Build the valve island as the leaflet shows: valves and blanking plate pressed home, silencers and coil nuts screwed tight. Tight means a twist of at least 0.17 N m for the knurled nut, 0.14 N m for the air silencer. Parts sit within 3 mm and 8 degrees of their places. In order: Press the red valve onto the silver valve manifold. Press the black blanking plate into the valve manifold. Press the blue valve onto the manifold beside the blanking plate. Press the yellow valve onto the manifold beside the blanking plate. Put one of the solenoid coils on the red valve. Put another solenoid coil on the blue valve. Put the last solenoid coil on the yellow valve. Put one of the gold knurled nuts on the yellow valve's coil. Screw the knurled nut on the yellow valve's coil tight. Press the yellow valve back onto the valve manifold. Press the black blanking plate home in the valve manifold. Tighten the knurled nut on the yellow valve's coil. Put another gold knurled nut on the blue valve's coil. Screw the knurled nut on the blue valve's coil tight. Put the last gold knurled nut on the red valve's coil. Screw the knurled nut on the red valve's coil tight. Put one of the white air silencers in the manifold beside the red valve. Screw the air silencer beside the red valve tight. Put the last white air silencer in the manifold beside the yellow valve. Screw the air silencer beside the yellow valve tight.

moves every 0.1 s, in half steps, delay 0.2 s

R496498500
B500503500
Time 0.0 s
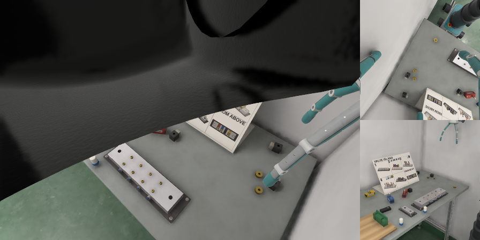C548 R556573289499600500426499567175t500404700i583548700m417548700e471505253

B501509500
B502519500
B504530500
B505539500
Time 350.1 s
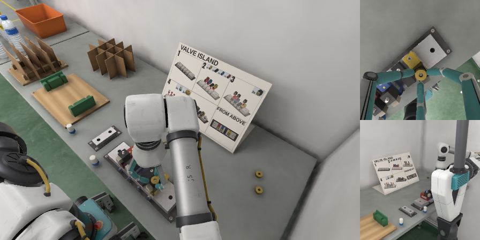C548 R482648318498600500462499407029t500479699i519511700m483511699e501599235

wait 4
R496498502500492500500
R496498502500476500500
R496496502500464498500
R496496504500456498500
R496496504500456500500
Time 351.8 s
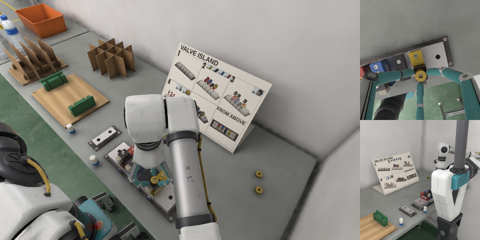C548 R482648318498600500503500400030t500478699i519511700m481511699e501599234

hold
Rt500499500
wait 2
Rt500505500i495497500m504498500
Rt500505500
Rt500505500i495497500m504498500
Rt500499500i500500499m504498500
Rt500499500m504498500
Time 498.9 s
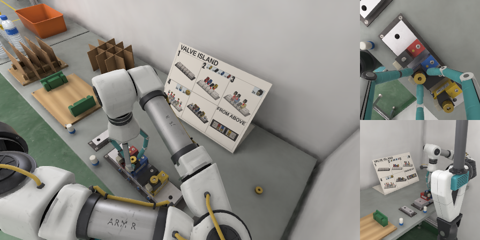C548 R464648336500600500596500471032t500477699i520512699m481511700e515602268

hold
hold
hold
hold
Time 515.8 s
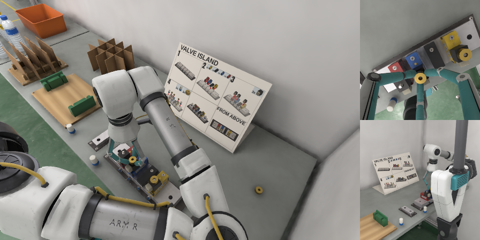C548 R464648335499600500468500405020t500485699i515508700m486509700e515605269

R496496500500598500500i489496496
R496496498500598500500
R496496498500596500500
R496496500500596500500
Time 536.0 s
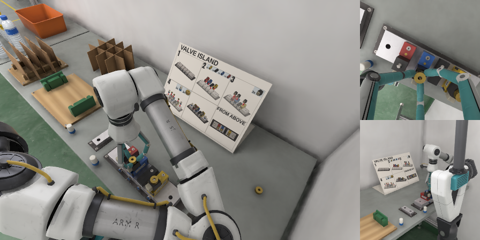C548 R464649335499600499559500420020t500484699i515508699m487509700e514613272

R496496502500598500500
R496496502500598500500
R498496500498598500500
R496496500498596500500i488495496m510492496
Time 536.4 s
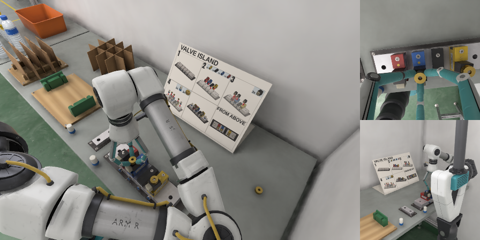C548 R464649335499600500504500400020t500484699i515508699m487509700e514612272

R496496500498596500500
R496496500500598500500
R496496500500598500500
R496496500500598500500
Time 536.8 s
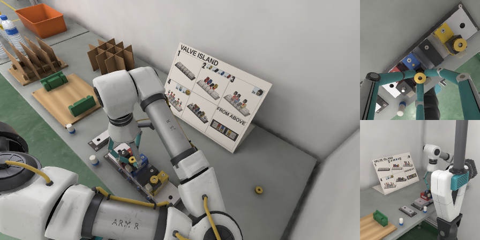C548 R464649335498600500447499415020t500484699i515508699m486508700e514611272

R496496500500596500500
R496496500498596500500
R498496500498598500500
R498496500498598500500
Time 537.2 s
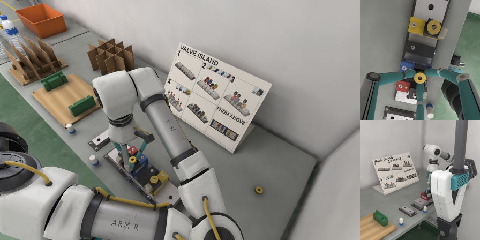C548 R464649335498600501409499460020t500484699i515508699m486508700e514610271

R496496500500598498500
R496496500500596498500
R496496500500596500500
R496496500500580500500
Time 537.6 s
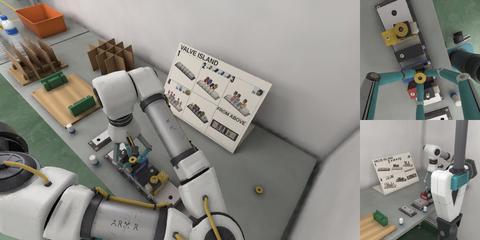C548 R464649335499600501402499518020t500484699i515508699m486508700e514609271

R496496500500548500500
R496496500
hold
hold
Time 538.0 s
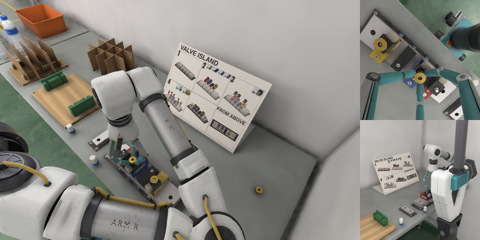C548 R464649335499600501414499552020t500484699i515508699m486508700e514609271

R496498500t500506498i491496497m508494497
Rt500502499i497499499m503498499
Rt500499500i501500500m499500500
Rt500499500i501501500m499501500
Rt500498500i502501500m498501500
Rt500498500i502501500m498501500
Rt500496500i503502500m497502500
Rm496502500
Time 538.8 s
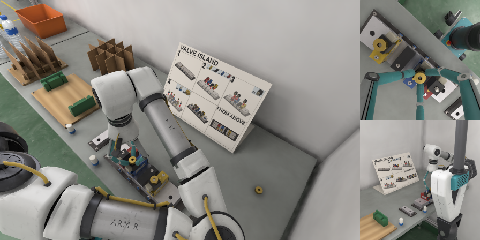C548 R464649335499600501414499552025t500481699i517509700m484510700e514609271

hold
hold
hold
hold
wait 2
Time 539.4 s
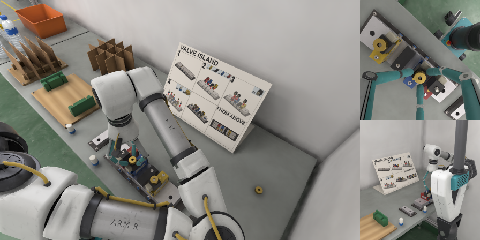C548 R464649335499600501414499552032t500478699i519511700m480512700e514609271

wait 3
R496498500500486500500
R496498500500462500500
R498498500500440500500
R498496500500428500500
R496496500502426500500
R496496500502424500500
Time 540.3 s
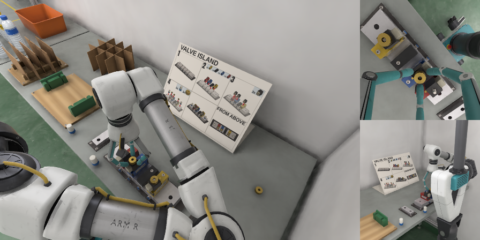C548 R464649335499600501404499529032t500478699i519511700m480512700e514609271

R496498498502424498500
R496498498500424498500
R496498500500426500500
R496498500500426500500
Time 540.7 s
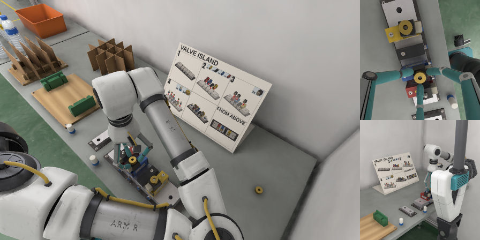C548 R464649335499600501401499483032t500478699i519511700m480512700e514610270

R496498500500426500500
R496498500500424500500
R496498500500424500500
R498498500502424500500
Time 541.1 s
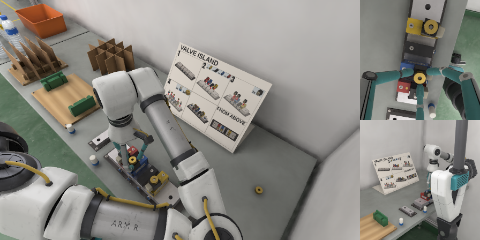C548 R464649335498600500419499441032t500478699i519511700m480512700e514611271

R498498500502426500500
R496498500502426500500
R496498500500426500500
R496498500500424498500
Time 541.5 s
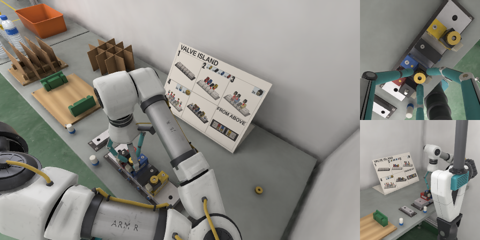C548 R464649335498600500454499411032t500478699i519511700m480512700e514612271

R496496500500424500500
R496496502500424500500
R496498502500426500500
R496498500502426500500
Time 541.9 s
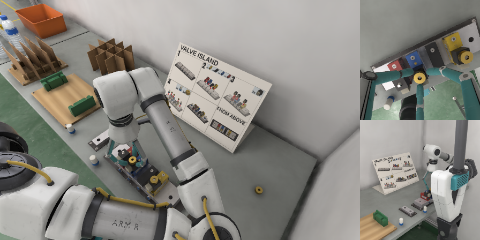C548 R464649335498600499500499400032t500478699i519511700m480512700e514613272

R496498500502426500500
R496498498500424500500
R498498500500424500500
R498498502500424500500
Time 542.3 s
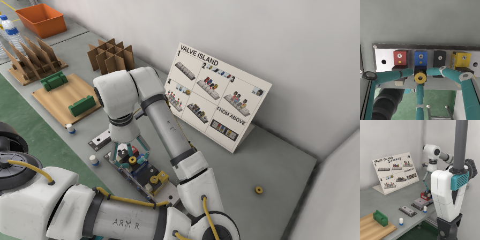C548 R464649335498600499544500410032t500478699i519511700m480512700e513614273

R498496500502426500500
R496498500502440500500
R496498500500464500500
hold
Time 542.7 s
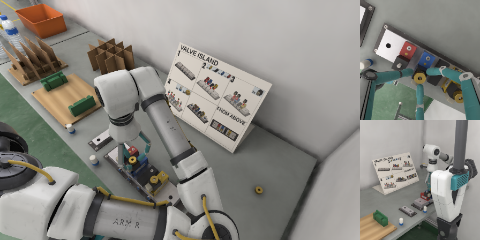C548 R464649335499600499580500439032t500478699i519511700m480512700e513615273

hold
hold
hold
hold
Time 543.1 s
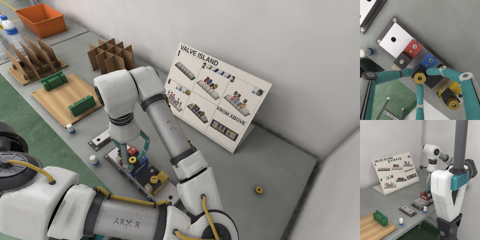C548 R464649335499600499585500448032t500478699i519511700m480512700e513615274

hold
Rt500504501i495498500m505497500
hold
Rt500505500i495497500m505497500
Rt500506500i495497500m505497500
Rt500506500i499499500m505497500
Rt500503498i495497498m504497498
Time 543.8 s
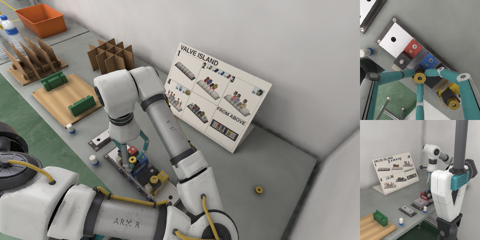C548 R464649335499600499585500448023t500482700i515509700m485509700e513615274

Rt500507497i490494496m509494496
Rt500507497m510494496
Rt500506498i492495497m508495497
hold
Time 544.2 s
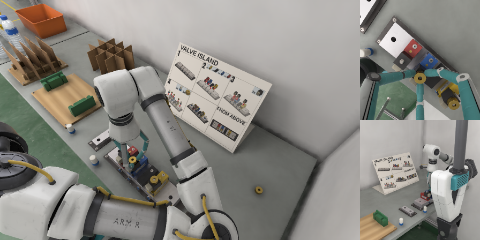C548 R464649335499600499585500448020t500484699i514508700m486508700e513615274

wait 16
R496498500500518500500
R496498500500548500500
R496498500500578500500
R496498500500592500500
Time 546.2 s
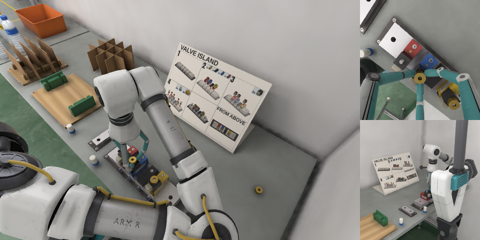C548 R464649335499600499582500443020t500484699i515508700m486509700e513615274

R496498500500596500500i490498497m507494497
R496496500498596500500
R496496500498598500500
R496496500498598500500
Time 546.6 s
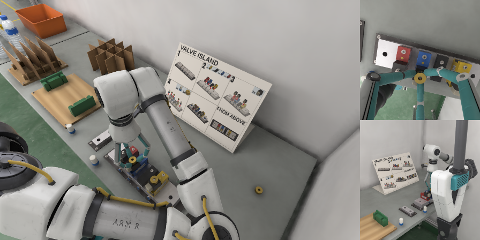C548 R464649335498600500540500409020t500484699i515507699m486509700e513614273

R496498498500598498500
R496498498500598498500
R496496500500596500500i490498497m507494497
R496496500500596500500
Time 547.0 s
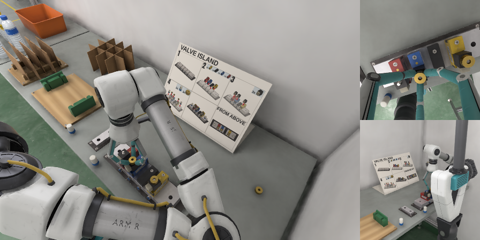C548 R464649335498600500482500402020t500484699i515508699m486509700e514613272

R496496500500596500500
R496496500498598500500
R496496500498598500500
R496496500498598500500
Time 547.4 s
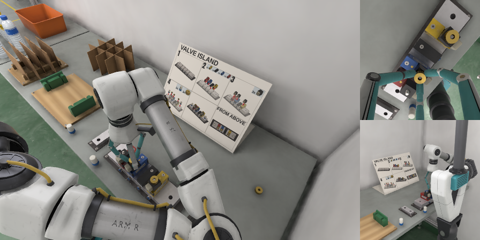C548 R464649335499600501430500429020t500484699i514508699m485508700e514612271

R496496500500596500500
R496496500500596500500
R496496500500598500500
R496496500500598500500
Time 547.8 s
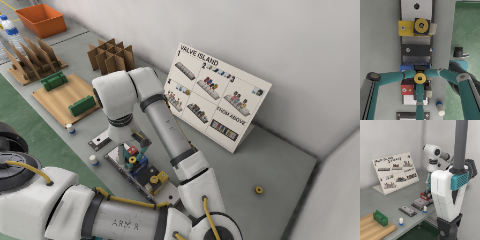C548 R464649335499600501402499481020t500484699i514508699m485508700e514611271

R496496500500598500500
R496496500500580500500
R496496500500548500500
hold
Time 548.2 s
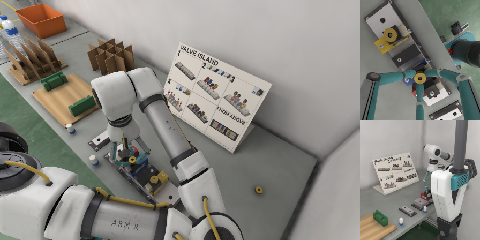C548 R464649335499600501408499540020t500484699i514508699m485508700e514610271

hold
hold
R496498500t500504499i494498498m506496498
Rt500501499i498499499m502499499
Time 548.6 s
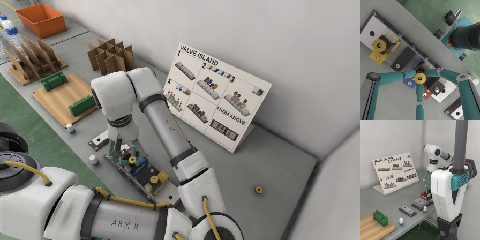C548 R464649335499600501414499552022t500483699i515508699m485509700e514610271

Rt500499500i501500500m499500500
Rt500499500i501501500m499501500
Rt500498500i501501500m498501500
Rt500498500i502502500m498501500
Rt500496500i503502500m496502500
Ri503502500
Rm498501500
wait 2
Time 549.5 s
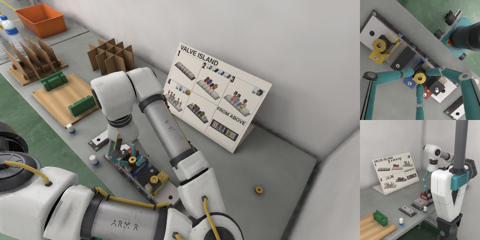C548 R463649335499600501414499552032t500478699i519511700m480511700e514610271

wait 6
R496498500500486500500
R498498500500462500500
R498496500500440500500
R498496500500428500500
R496498500500424500500
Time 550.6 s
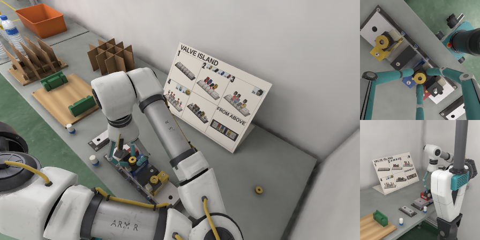C548 R464649335499600501406499535032t500478699i519511700m480511700e514611271

R496498500502424500500
R496498500502426500500
R496498500502426498500
R496498502500426498500
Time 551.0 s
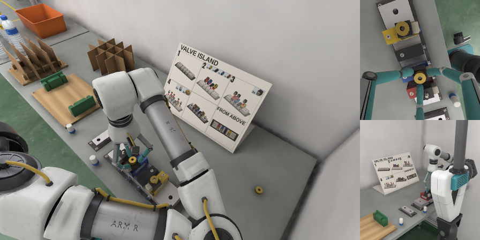C548 R464649335498600501401498489032t500478699i519511700m480511700e514611270

R496498502500424500500
R496498500500424500500
R496498498500424500500
R496498498500426500500
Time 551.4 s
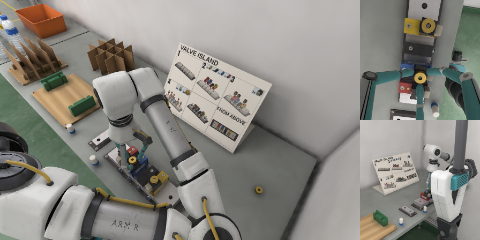C548 R464649335498600501416499446032t500478699i519511700m480511700e514612271

R498496500500426500500
R498496502502426500500
R498498502502424500500
R496498500502424500500
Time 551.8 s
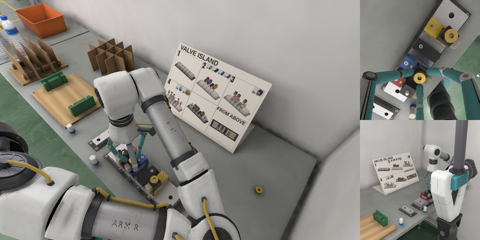C548 R464649335498600500449499414032t500478699i519511700m480511700e513613272

R496498500500424500500
R496498500500426500500
R496498500500426500500
R498498500500426500500
